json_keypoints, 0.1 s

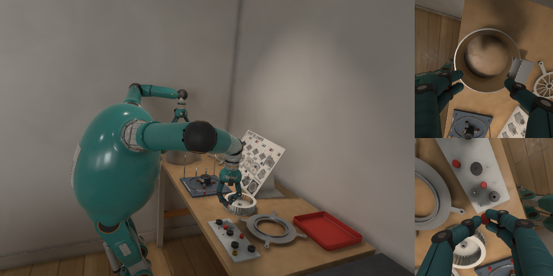R 359 -348 105, 0 1 -100, -92 39 0, 5, tips 0 -12 145, 12 11 146, -12 10 146. L 379 419 217, 0 1 -100, 98 21 1, 68, tips 0 43 145, 12 -42 147, -12 -42 147. Base. Camera -115 -1180 615, 39 89 -25, 92 -38 8
{"right": {"points": [358.4, -349.4, 225.0, 369.9, -352.9, 104.9, 347.3, -343.3, 105.0], "thumb": [0.0, -11.5, 144.8], "index": [11.5, 10.5, 146.0], "middle": [-11.5, 9.8, 146.5]}, "left": {"points": [378.3, 417.7, 336.8, 421.7, 427.8, 217.0, 335.9, 409.7, 216.5], "thumb": [0.0, 42.9, 145.2], "index": [11.5, -41.8, 146.6], "middle": [-11.5, -41.8, 146.6]}, "base": [0.0, 0.0, 0.000]}

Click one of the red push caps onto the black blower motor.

{"right": {"points": [379.0, -298.3, 245.9, 387.8, -299.5, 125.9, 368.9, -293.0, 126.1], "thumb": [0.0, -2.0, 140.8], "index": [11.5, 4.3, 143.5], "middle": [-11.5, 1.8, 143.6]}, "left": {"points": [378.2, 417.5, 336.9, 421.9, 427.7, 217.1, 335.3, 409.4, 216.6], "thumb": [0.0, 43.4, 145.2], "index": [11.5, -41.9, 146.6], "middle": [-11.5, -42.7, 146.5]}}
